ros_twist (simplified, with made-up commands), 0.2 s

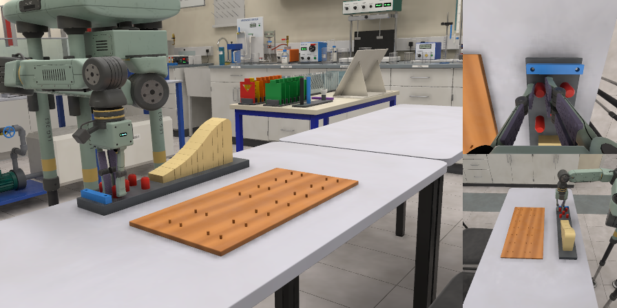R 490 -326 795, 0 1 -100, -100 1 0, 18. Base. Camera 1323 -924 1081, -63 75 -22, 77 64 -4

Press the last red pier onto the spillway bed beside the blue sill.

twist: {linear: {x: 0.000, y: 0.000, z: -0.003}, angular: {x: 0.00, y: 0.00, z: 0.00}}
gripper: {position: 0.007}
cmd_vel: {linear: {x: 0.000, y: 0.000}, angular: {z: 0.00}}
